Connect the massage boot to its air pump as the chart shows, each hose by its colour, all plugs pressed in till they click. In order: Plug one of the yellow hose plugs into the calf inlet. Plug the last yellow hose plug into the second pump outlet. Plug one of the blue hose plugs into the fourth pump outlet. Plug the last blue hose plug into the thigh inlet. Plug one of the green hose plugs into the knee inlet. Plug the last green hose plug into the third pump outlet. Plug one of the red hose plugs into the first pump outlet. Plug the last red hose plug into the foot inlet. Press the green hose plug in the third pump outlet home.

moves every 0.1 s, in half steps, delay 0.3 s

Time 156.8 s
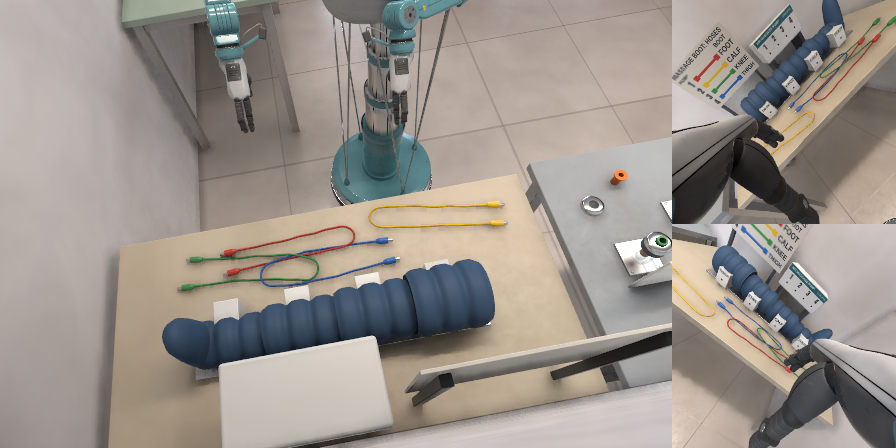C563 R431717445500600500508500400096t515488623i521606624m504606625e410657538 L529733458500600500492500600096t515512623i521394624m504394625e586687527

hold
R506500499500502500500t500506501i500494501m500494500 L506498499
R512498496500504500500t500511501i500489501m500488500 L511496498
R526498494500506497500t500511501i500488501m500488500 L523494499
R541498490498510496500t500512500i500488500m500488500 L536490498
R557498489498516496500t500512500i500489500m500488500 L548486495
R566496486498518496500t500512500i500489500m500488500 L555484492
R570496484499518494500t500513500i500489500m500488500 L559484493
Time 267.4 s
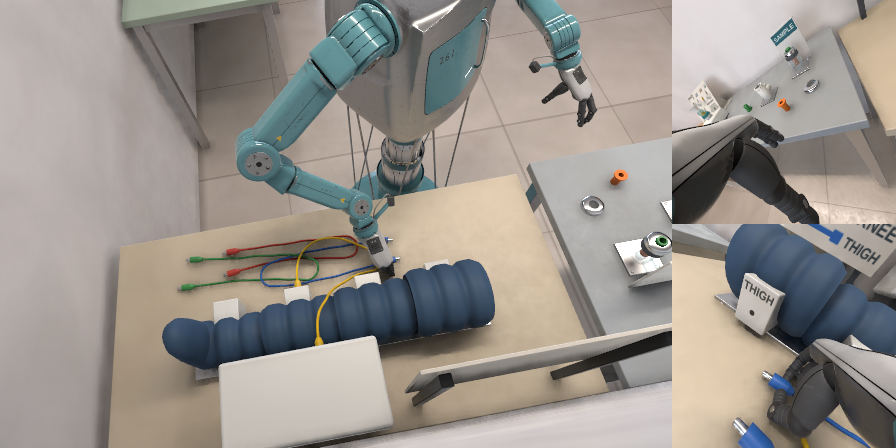C563 R520783361522597505524500403004t518533606i518560608m506545563e448689390 L647749459500600500430500571096t515512623i521394624m504394625e617707548

R499484504
R499476509
R498472513500498500500
R498470520500496500500
R495474531502494501500
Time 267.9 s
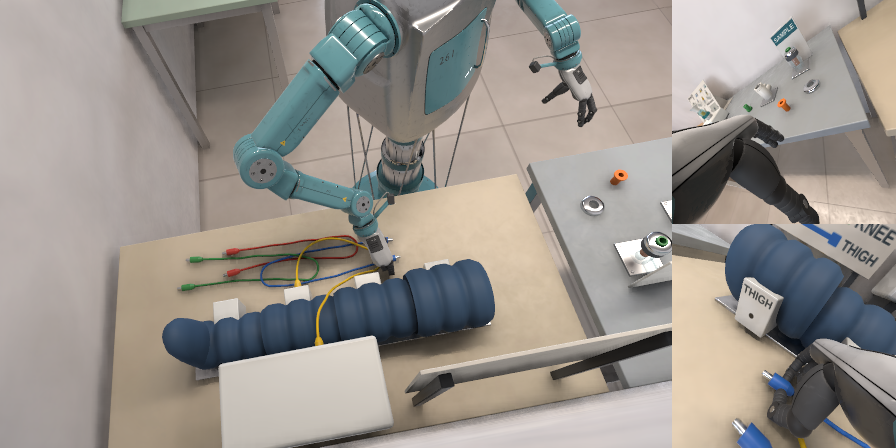C563 R520780361522597505524500403004t518533606i518560608m506545563e450685382 L647749459500600500430500571096t515512623i521394624m504394625e617707548

R493480537502492501500
R491486540500492500500
R489488544500492500500
R486490544500492500500
R483492544500490500500
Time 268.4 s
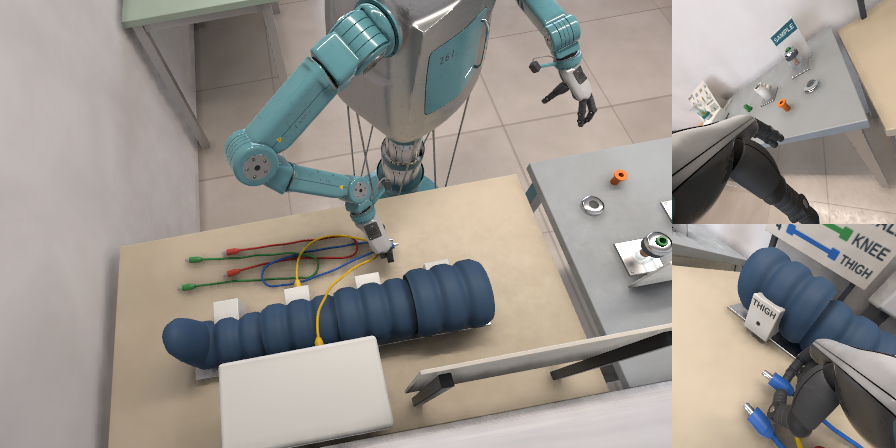C563 R519774369521597507529500404004t518533606i518560608m506545563e448679380 L647749459500600500430500571096t515512623i521394624m504394625e617707548

R480492545500488500500
R478492545500488500500
R474494543500488500500
R474494540500488500500
R474494540500488500500
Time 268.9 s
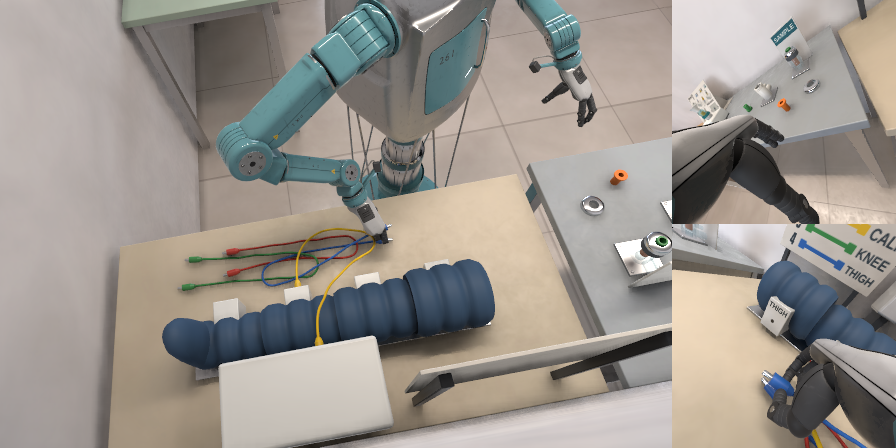C563 R514771381521597508537500407004t518533606i518560608m506545563e445675382 L647749459500600500430500571096t515512623i521394624m504394625e617707548

R474494540502488501500
R472494539502488501500
R470494535500488500500
R467494533500490500500
R462492529500490500500e504482488
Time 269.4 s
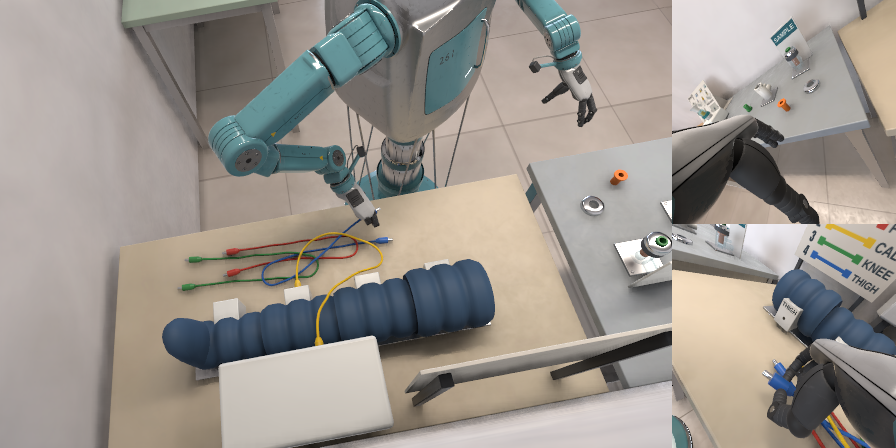C563 R508769392519597511548500412004t518533606i518560608m506545563e443671382 L647749459500600500430500571096t515512623i521394624m504394625e617707548

R460490526500490500500
R459490523500492500500
R457492523500492500500
R456492520500492500500
R456494520500492500500
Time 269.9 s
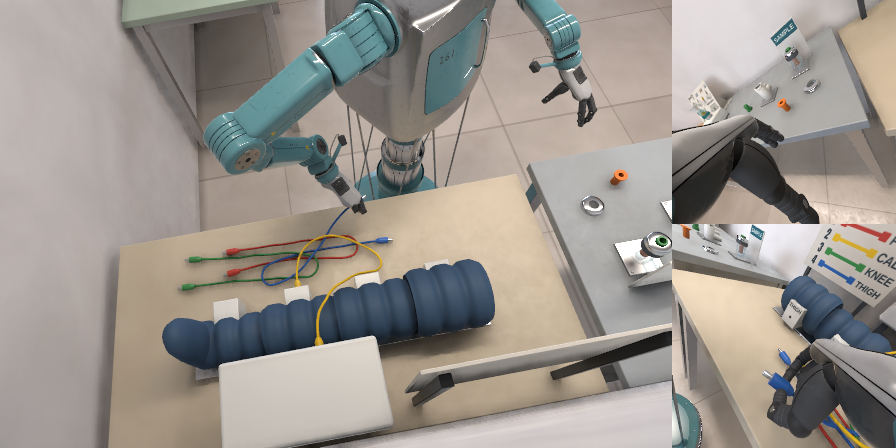C563 R498767400519597512556500417004t518533606i518560608m506545563e443666380 L647749459500600500430500571096t515512623i521394624m504394625e617707548

R456494520500494500500
R459492520500494500500
R463492518502494501500
R474494513502496501500
R483496507500496500500
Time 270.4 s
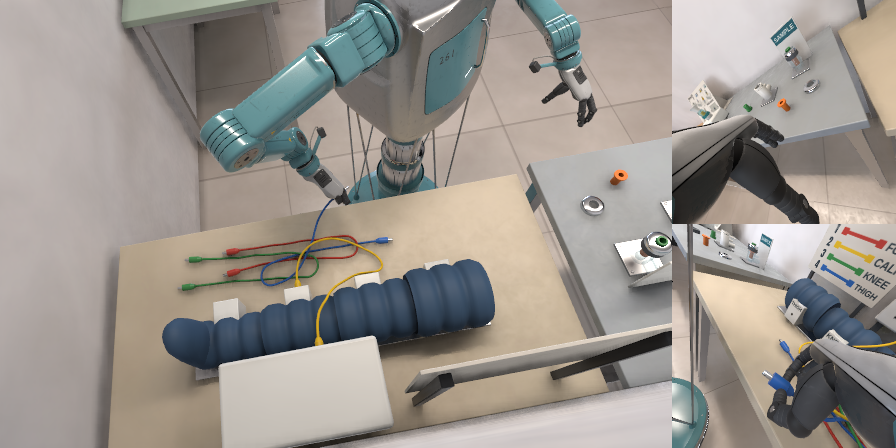C563 R486765406518597514561500421004t518533606i518560608m506545563e443663379 L647749459500600500430500571096t515512623i521394624m504394625e617707548

R490498503
hold
hold
hold
hold
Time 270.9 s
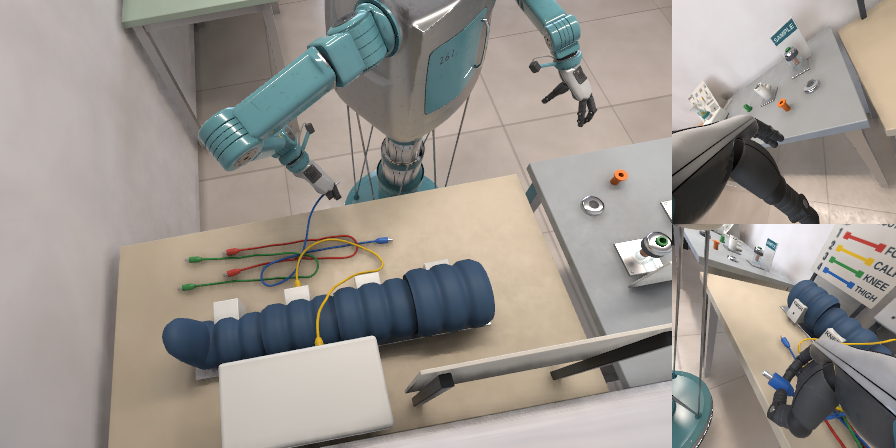C563 R481764408517597515564500423004t518533606i518560608m506545563e443661378 L647749459500600500430500571096t515512623i521394624m504394625e617707548

hold
B499497494
B497490480
B494481463
B491473449
B489468441
B489468440
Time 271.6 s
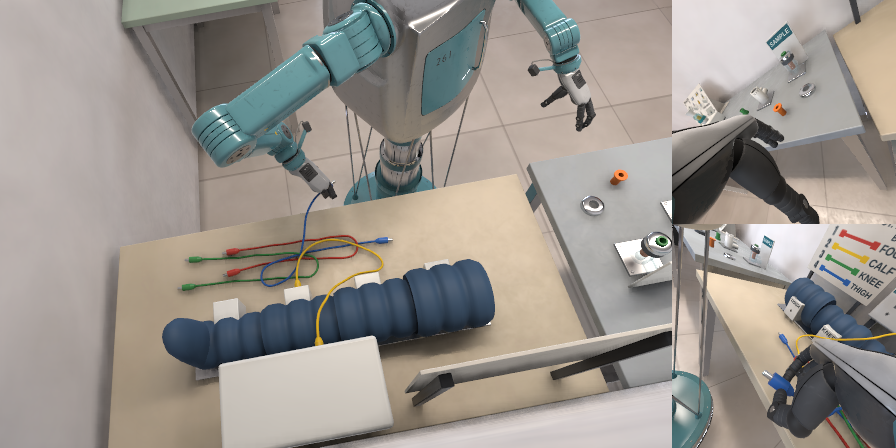C563 R476763410518597514561500421004t518533606i518560608m506545563e439661380 L644749453500600500433500574096t515512623i521394624m504394625e617707545

B490471446
B493478458
B496487475
hold
hold
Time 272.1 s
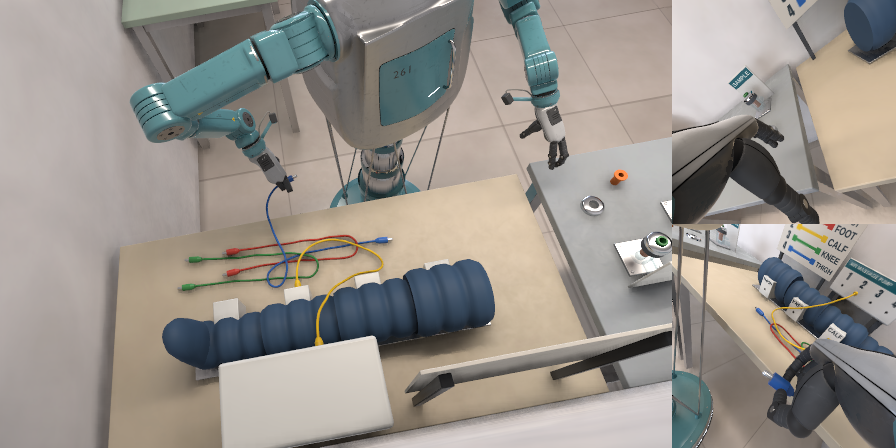C563 R450764417520597510544500410004t518533606i518560608m506545563e406661396 L623749427500600500449500586096t515512623i521394624m504394625e615707521

hold
hold
hold
hold
hold
